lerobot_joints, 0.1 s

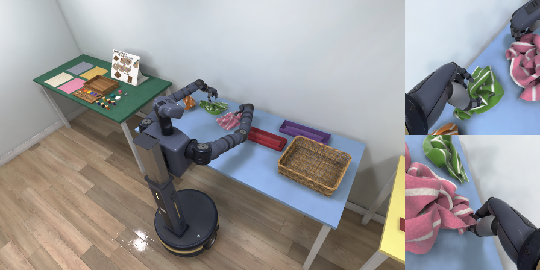R joints 74 16 -66 40 90 -45 -47, 779 -103 25, 27 5 -96, 56 80 21, 0, tips 15 39 126, 16 54 126, 6 45 63, -10 43 56, -22 42 51. L joints 79 26 -60 71 57 -75 24, 707 140 138, 0 0 -100, -97 26 0, 27, tips 15 -18 125, 15 -76 125, 6 -43 74, -10 -40 66, -22 -39 59. Torso joints 584. Base. Camera -640 -870 1336, 55 48 -69, 58 -81 -10
{"right_j1.pos": 73.7, "right_j2.pos": 16.1, "right_j3.pos": -66.1, "right_j4.pos": 40.2, "right_j5.pos": 89.9, "right_j6.pos": -44.8, "right_j7.pos": -47.0, "right_grip.pos": 0, "right_thumb_x.pos": 14.5, "right_thumb_y.pos": 38.5, "right_thumb_z.pos": 125.7, "right_index_x.pos": 16.2, "right_index_y.pos": 53.5, "right_index_z.pos": 126.2, "right_middle_x.pos": 6.3, "right_middle_y.pos": 44.6, "right_middle_z.pos": 62.9, "right_ring_x.pos": -10.3, "right_ring_y.pos": 42.6, "right_ring_z.pos": 55.8, "right_little_x.pos": -22.1, "right_little_y.pos": 42.0, "right_little_z.pos": 50.9, "left_j1.pos": 78.7, "left_j2.pos": 26.1, "left_j3.pos": -60.3, "left_j4.pos": 71.5, "left_j5.pos": 56.8, "left_j6.pos": -75.3, "left_j7.pos": 23.8, "left_grip.pos": 28, "left_thumb_x.pos": 15.3, "left_thumb_y.pos": -17.9, "left_thumb_z.pos": 124.6, "left_index_x.pos": 15.3, "left_index_y.pos": -75.8, "left_index_z.pos": 125.4, "left_middle_x.pos": 6.5, "left_middle_y.pos": -43.4, "left_middle_z.pos": 74.0, "left_ring_x.pos": -9.7, "left_ring_y.pos": -40.1, "left_ring_z.pos": 65.7, "left_little_x.pos": -21.7, "left_little_y.pos": -39.0, "left_little_z.pos": 59.3, "t1.pos": 584.3, "forward.pos": 0.0, "left.pos": 0.0, "turn_left.pos": 0.0}

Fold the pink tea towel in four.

{"right_j1.pos": 74.6, "right_j2.pos": 16.2, "right_j3.pos": -66.5, "right_j4.pos": 40.4, "right_j5.pos": 89.3, "right_j6.pos": -45.7, "right_j7.pos": -44.6, "right_grip.pos": 0, "right_thumb_x.pos": 15.7, "right_thumb_y.pos": 54.0, "right_thumb_z.pos": 120.9, "right_index_x.pos": 18.5, "right_index_y.pos": 38.7, "right_index_z.pos": 121.3, "right_middle_x.pos": 6.3, "right_middle_y.pos": 43.8, "right_middle_z.pos": 63.4, "right_ring_x.pos": -10.7, "right_ring_y.pos": 42.8, "right_ring_z.pos": 55.4, "right_little_x.pos": -21.4, "right_little_y.pos": 41.3, "right_little_z.pos": 51.0, "left_j1.pos": 78.7, "left_j2.pos": 26.2, "left_j3.pos": -60.3, "left_j4.pos": 71.5, "left_j5.pos": 56.8, "left_j6.pos": -75.3, "left_j7.pos": 23.8, "left_grip.pos": 28, "left_thumb_x.pos": 15.3, "left_thumb_y.pos": -17.7, "left_thumb_z.pos": 124.6, "left_index_x.pos": 15.4, "left_index_y.pos": -76.2, "left_index_z.pos": 125.7, "left_middle_x.pos": 6.4, "left_middle_y.pos": -43.1, "left_middle_z.pos": 73.6, "left_ring_x.pos": -9.7, "left_ring_y.pos": -40.0, "left_ring_z.pos": 65.2, "left_little_x.pos": -21.5, "left_little_y.pos": -38.9, "left_little_z.pos": 59.4, "t1.pos": 584.4, "forward.pos": 0.0, "left.pos": 0.0, "turn_left.pos": 0.0}
